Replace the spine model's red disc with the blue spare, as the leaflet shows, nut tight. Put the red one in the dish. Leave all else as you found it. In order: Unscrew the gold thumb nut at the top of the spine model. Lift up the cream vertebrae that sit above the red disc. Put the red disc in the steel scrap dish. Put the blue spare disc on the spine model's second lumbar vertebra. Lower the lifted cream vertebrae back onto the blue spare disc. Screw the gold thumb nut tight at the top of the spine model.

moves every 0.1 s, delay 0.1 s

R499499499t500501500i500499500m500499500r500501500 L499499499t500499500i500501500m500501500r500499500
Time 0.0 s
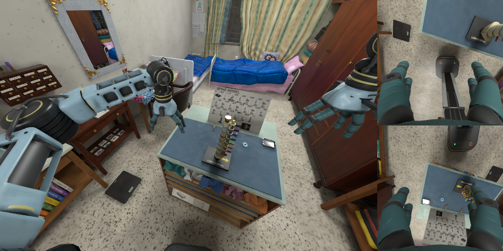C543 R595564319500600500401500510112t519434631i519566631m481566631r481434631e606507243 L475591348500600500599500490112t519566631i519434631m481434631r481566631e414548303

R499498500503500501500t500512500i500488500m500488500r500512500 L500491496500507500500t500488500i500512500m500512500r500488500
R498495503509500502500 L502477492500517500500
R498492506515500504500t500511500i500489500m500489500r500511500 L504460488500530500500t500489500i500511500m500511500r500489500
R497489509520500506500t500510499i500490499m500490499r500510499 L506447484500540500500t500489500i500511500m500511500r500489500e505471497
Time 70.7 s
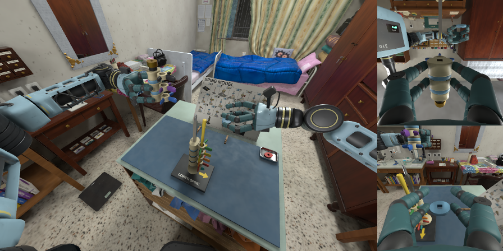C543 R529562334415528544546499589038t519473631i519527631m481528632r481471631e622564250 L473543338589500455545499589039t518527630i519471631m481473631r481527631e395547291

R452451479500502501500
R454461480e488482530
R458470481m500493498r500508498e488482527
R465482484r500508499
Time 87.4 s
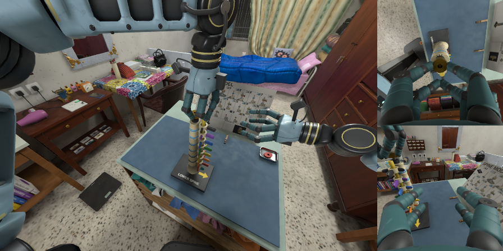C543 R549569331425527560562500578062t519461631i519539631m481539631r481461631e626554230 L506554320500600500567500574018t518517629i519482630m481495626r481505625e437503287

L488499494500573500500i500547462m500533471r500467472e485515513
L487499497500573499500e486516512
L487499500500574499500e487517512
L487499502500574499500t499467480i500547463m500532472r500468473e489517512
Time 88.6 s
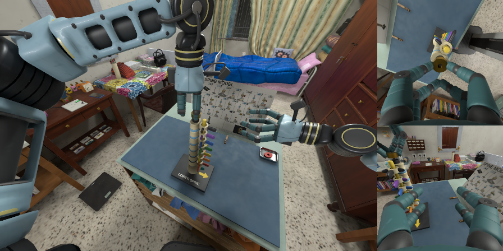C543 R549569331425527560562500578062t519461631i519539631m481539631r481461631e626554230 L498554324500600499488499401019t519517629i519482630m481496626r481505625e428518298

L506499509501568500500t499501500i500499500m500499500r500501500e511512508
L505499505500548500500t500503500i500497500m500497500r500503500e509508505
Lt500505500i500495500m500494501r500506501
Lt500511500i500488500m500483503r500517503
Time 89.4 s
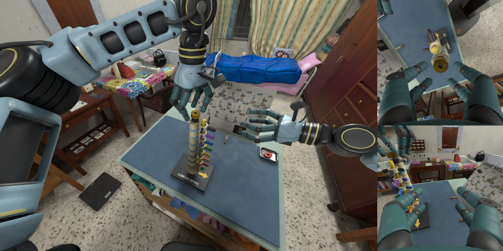C543 R549569331425527560562500578062t519461631i519539631m481539631r481461631e626554230 L500554327500600499424500435046t518532631i519470631m481475630r481525630e432522301

hold
L498500499m500498500
hold
hold
hold
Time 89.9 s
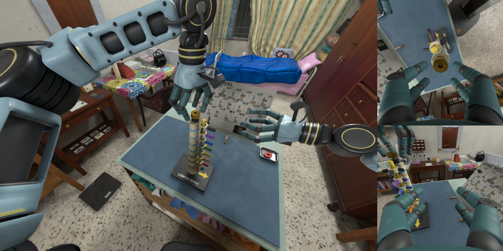C543 R549569331425527560562500578062t519461631i519539631m481539631r481461631e626554230 L499554327500600499424500435044t518530631i519470631m481471631r481529631e431522301

L498499498500496500500r500501501
L496499495500476500500
L494499492500452500500
L493499489500434500500
L494499488500427500500e492486491
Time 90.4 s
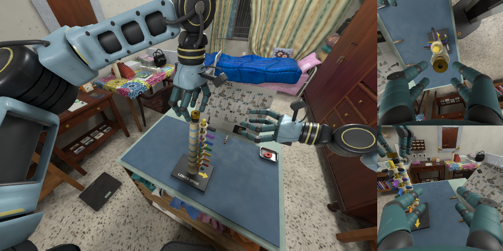C543 R549569331425527560562500578062t519461631i519539631m481539631r481461631e626554230 L499554326500600499440499420044t518530631i519470631m481470631r481530631e430522301

L497498487500425500500e494484489
L500499487500424500500e497483489
L503499487500424500500e500484490
L505499489500424500500e503484490
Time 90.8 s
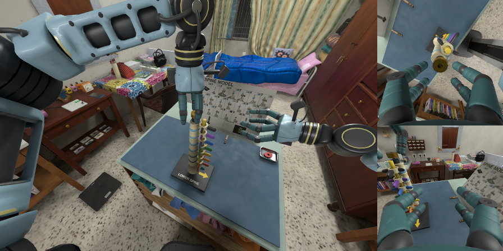C543 R549569331425527560562500578062t519461631i519539631m481539631r481461631e626554230 L498553322500600500520500402044t518530631i519470631m481470631r481530631e428517297

L507499490500424500500e506483489
L508499492500424500500e509483489
L510499494500424500500e511483488
L510499497500424500500e513484488
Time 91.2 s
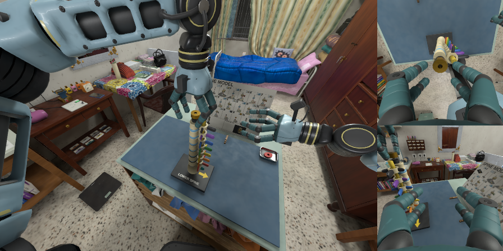C543 R549569331425527560562500578062t519461631i519539631m481539631r481461631e626554230 L500553319500600500588500453044t518530631i519470631m481470631r481530631e429511294

L510500500500424500500e515484488
L510500502500424500500e516485488
L509500504500424500500e517486488
L508499507500424500500e517487488
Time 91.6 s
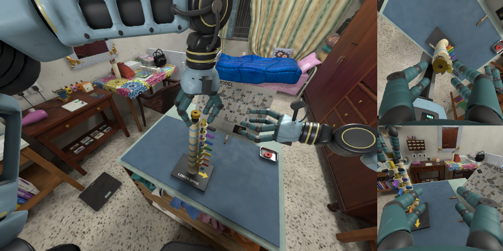C543 R549569331425527560562500578062t519461631i519539631m481539631r481461631e626554230 L504553319500600499593500538044t518530631i519470631m481470631r481530631e434506290

L506499509500424500500e517488488
L504499510500424500500
L501499510500424500500
L498499511500424500500
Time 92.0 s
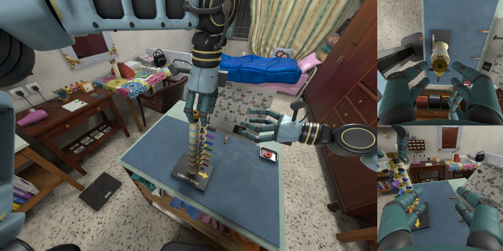C543 R549569331425527560562500578062t519461631i519539631m481539631r481461631e626554230 L507553322500600499530501595044t518530631i519470631m481470631r481530631e439501286

L495499511500424500500
L493500510500424501500e508495492
L491500508500424501500e502498498
L490500506500424501500e498501501
